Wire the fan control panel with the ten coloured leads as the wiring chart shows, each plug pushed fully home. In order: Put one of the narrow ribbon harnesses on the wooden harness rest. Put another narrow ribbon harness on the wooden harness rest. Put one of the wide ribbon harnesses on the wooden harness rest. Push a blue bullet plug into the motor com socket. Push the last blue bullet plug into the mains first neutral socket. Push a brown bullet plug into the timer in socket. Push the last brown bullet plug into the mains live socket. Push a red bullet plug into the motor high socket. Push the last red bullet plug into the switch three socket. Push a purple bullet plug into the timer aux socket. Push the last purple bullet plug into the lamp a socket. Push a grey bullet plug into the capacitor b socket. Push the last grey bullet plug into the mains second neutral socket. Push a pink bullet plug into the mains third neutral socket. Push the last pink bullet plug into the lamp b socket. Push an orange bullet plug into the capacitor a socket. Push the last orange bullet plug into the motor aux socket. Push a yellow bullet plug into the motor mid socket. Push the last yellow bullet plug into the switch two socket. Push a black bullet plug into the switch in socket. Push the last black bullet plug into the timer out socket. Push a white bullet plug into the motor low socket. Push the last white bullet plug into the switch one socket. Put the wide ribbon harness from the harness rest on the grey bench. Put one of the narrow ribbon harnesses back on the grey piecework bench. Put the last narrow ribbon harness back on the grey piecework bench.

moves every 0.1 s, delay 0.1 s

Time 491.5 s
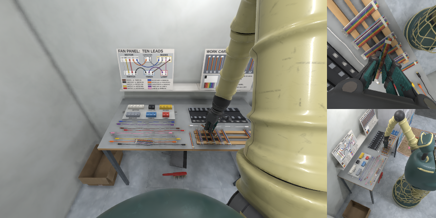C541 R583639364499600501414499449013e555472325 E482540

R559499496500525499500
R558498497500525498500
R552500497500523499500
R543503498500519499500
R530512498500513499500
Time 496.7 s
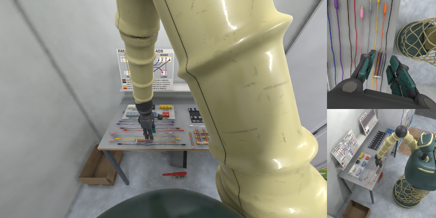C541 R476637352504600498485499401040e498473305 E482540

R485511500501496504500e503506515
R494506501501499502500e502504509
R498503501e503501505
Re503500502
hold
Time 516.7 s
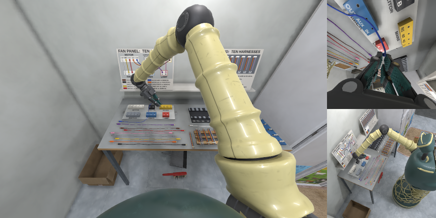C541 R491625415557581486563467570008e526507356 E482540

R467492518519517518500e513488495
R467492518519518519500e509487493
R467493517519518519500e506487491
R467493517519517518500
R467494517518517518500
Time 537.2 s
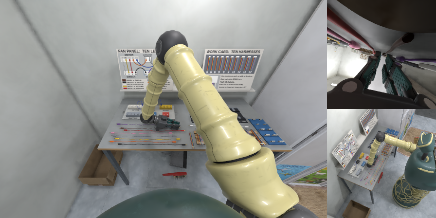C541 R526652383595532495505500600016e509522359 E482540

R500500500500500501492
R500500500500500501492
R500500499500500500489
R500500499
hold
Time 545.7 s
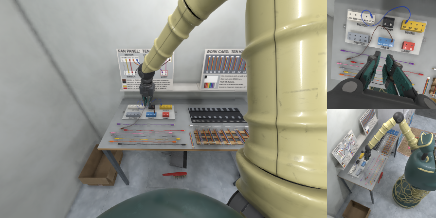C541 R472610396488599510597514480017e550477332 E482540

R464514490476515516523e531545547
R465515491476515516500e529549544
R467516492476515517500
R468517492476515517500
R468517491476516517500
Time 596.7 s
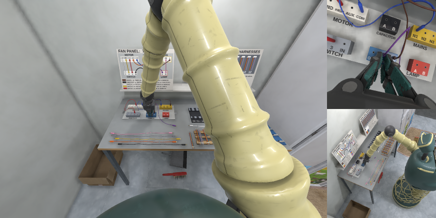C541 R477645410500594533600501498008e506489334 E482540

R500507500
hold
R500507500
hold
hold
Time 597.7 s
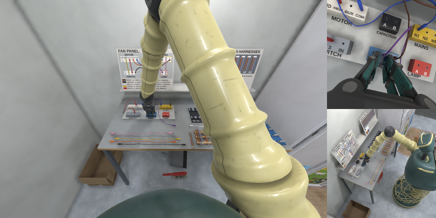C541 R476646410500594533600501498023e506490333 E482540

R500499499
hold
hold
hold
hold
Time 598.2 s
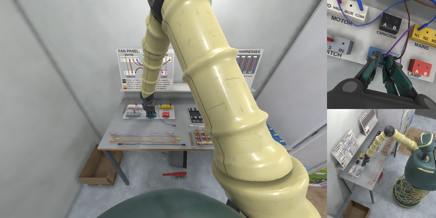C541 R477646410500595532600501498017e507490334 E482540

R501494497
R501486494
R501473490
R501461487
R500453487e527470477
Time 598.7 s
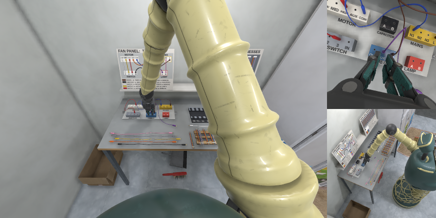C541 R477635406500595532600501498017e512481327 E482540

R499449488e533471477
R501448489498499499500
R505451489496497497500
R511467491491494494500
R517487492486490490500
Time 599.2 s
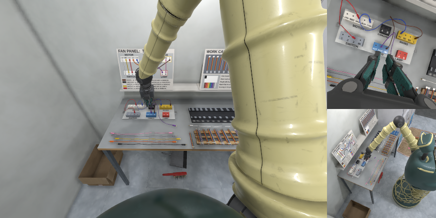C540 R479609400503596527600496503017e532469319 E482540

R523504493482487487500
R527512493479485485500
R527514492478483484500e518527538
R526515493477483484523
R526517494477484484500
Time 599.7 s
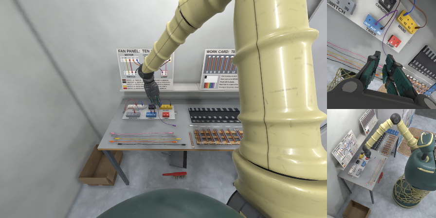C541 R491613396523597497592479533018e543477332 E482540

R525517495477483484500
R525516495478483483500
R525517496478483483500e480531526
R524518496478483483500e479534525
R523520496478483483500
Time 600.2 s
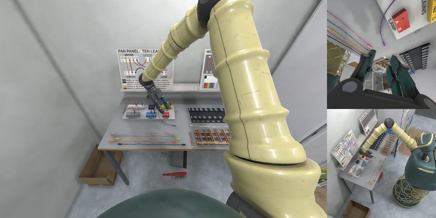C541 R506623392558576470566478571040e537496349 E482540

R522520496478483483500
R521521495478484484500
R520526495479485485500
R518529496482486487500e478536517
R511526497488490491500e482530513
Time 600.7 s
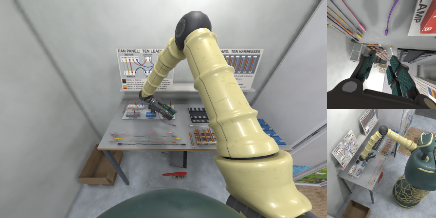C541 R517634390582547466541494591040e526511358 E482540

R506520498494495494500e488522509
R502513499497497497500
R501507499
R500502499
hold
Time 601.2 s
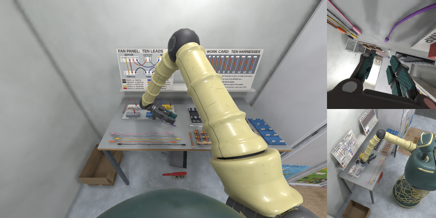C541 R519642389587537469533501594040e520521362 E482540

hold
hold
R501504500500500499480
R501508499500500498500
R501515498499500497500
R501520498499500497500
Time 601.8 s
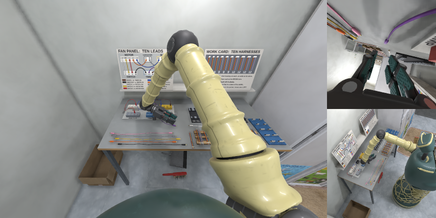C541 R519645389588536469533500594020e518525363 E482540

R501518498500500497500
R501514499e497512504
R500508499500499500500e502508504
R500505499e501504502
hold
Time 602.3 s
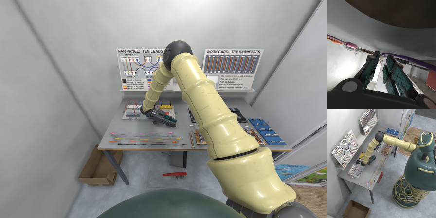C541 R520652389589532469533500594020e516531365 E482540

R500502499500500500490
R500502499500500500480
hold
hold
hold
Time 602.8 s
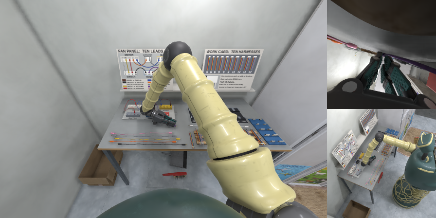C541 R520652389590532469533500595008e516531365 E482540

hold
R500496500
R500488500
R499472501501501501500
R499460501502502502500e512468489
R498460504506505504500e518466488
R497469507510508507500e520469489
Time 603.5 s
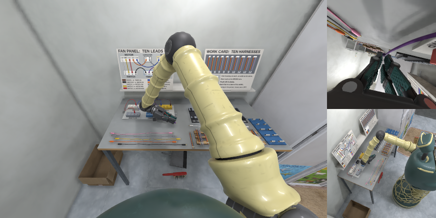C541 R520639389588535469534498594008e520518361 E482540

R494479510515512511500e525471490
R492485512519514514500e529471490
R493487512521515515500e532471488
R493487511522516516500e534470486
R493487511522516516500e535470483
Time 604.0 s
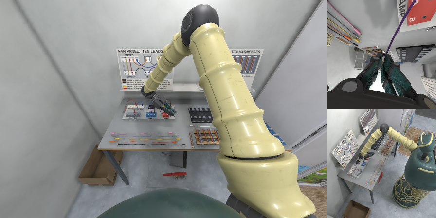C541 R516629395569564466558479579008e535502354 E482540

R493488511522516516500e534471482
R492489510522516516500e532472480
R491489510522516516500e530473479
R490490510522516516500e527474477
R490491510523515516500e522475476
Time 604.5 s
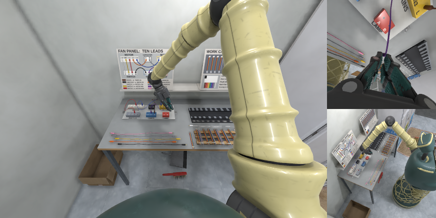C541 R512624400540589481583473549008e548490346 E482540

R490492510523515516500e516475475
R490492510522516516500
R489495510521515516500
R489499510521514515500
R491507508517512512500
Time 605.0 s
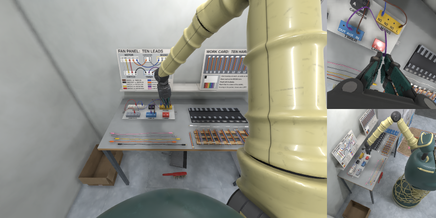C541 R507620406511598513598487513008e554478333 E482540

R493515505513508508500
R496519503508504505500
R498519501503502502500
R500514500
R500508499
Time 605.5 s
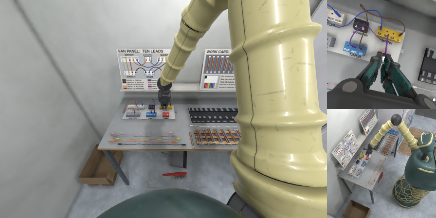C541 R504627409500595532600500497008e537475328 E482540

R500503499
hold
hold
Re503501501
Re510502503
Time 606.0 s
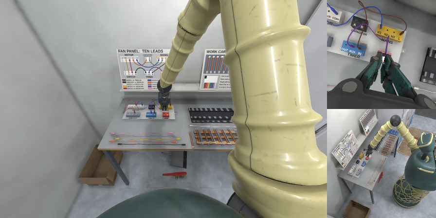C541 R504629409501595532600500497008e535476329 E482540

Re518503506
Re523504509
Re525505510
Re527506510
R499500499e530508511
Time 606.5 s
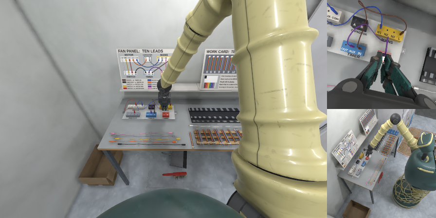C541 R504629409501595532600500497008e544478332 E482540

Re532510512
Re533512512
Re535514513
Re537517513
Re537519513
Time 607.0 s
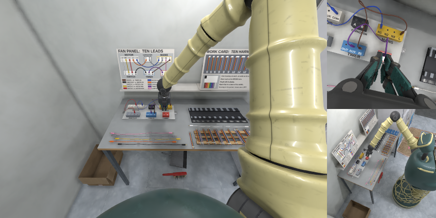C541 R504629409501595532600500497008e562483338 E482540

Re537522514
Re536524514
Re535526513
Re531525511
hold
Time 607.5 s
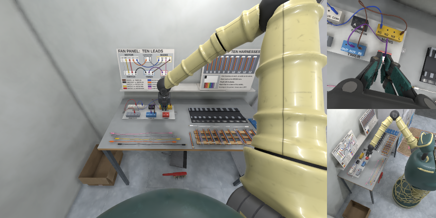C541 R504629409501595532600500497008e582495345 E482540

hold
hold
hold
hold
R500504500
